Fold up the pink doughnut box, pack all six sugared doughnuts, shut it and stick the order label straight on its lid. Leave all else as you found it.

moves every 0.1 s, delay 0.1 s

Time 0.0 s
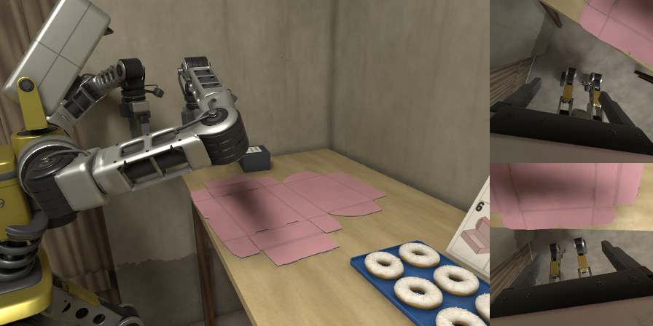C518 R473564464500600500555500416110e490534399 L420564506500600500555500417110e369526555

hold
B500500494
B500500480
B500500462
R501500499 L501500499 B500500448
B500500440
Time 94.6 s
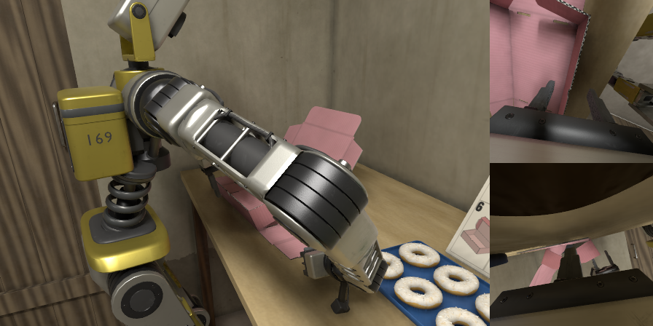C518 R533611423472539588405500469000e519537335 L487598482521597510411524460058e462546548

L506527511501500497500
L506525511501500497500
L505522511501500497500e491503504
L503513507501500498500
L501504503501500499503
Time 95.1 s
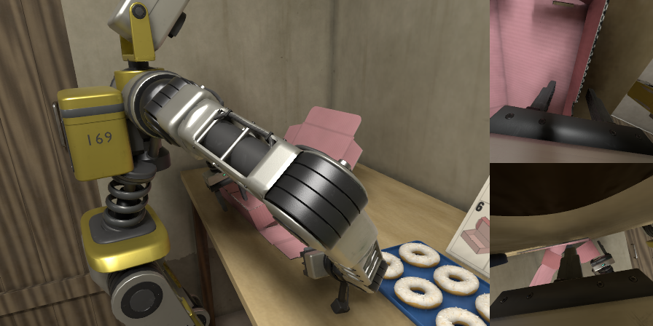C518 R533611423472539588405500469000e518537334 L490611488526596512413529461058e457549550

L500500500500500500500
L500500499500500500496
hold
L500500500
hold
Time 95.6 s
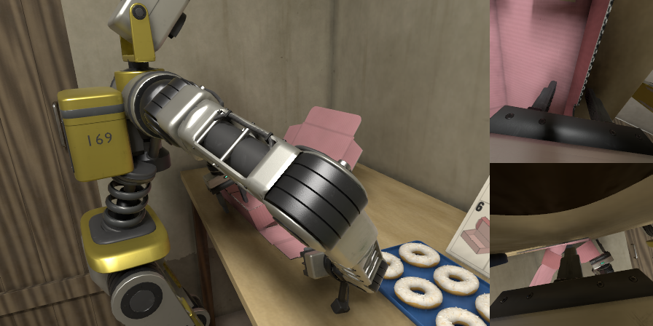C518 R533611423472539588405500469000e518537334 L490612488527596513413530461056e457549550

hold
L500500500500500500460
L500500500500500500460
L500500500500500500474
hold
hold
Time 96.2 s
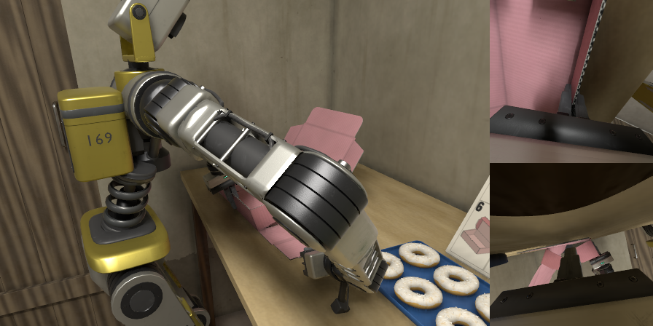C518 R533611423472539588405500469000e518537334 L490612488527596512413530461002e457549550

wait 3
L500496500498500499500
L499492500497500499500
L500490500496500498500
L500490500496500498500
L499489501496500498500
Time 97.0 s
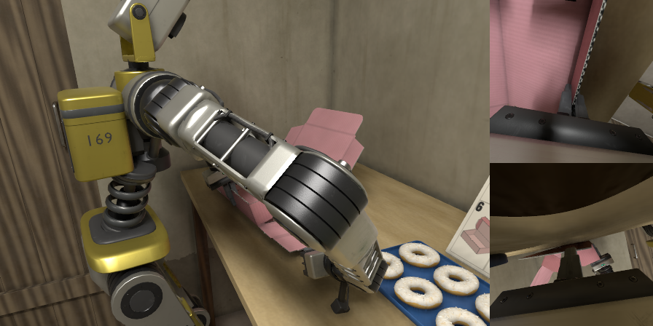C518 R533611423472539588405500469000e518537334 L490608488529595508413529460002e455547552

L499490501496500498500
L500494501
hold
hold
hold
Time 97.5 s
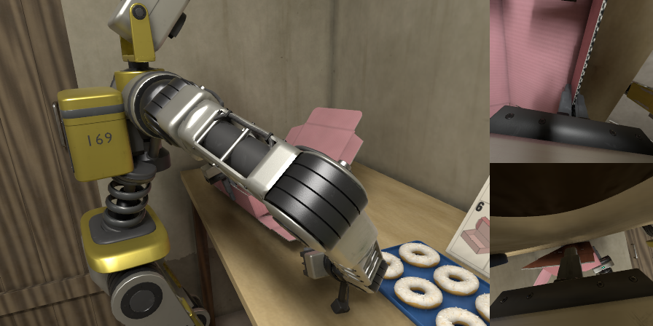C518 R533611423472539588405500469000e518537334 L490605488530595505414529459002e452546554

R495500510
R490500519
R487500523
R489500521500499500500
R495498514500494500500 L500504499500500500500
